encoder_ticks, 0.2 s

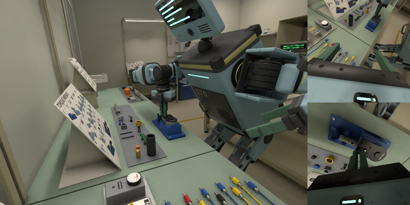R joints 117 21 -82 127 -91 98 -111, 345 -42 84, 1 -1 -100, -59 81 -1, 7. L joints 135 127 -88 128 140 -78 -64, 274 405 195, 34 -75 -58, -91 -41 0, 110. Torso joints 330. Base. Camera 631 651 368, -31 -91 -28, -94 34 -6
3378,2282,1110,3489,1015,3165,790,7,3580,3491,1043,3503,3644,1158,1320,110,330,0,0,2048

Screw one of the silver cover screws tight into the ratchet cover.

3380,2284,1105,3487,1017,3160,985,0,3580,3492,1039,3503,3642,1160,1317,110,332,0,0,2048
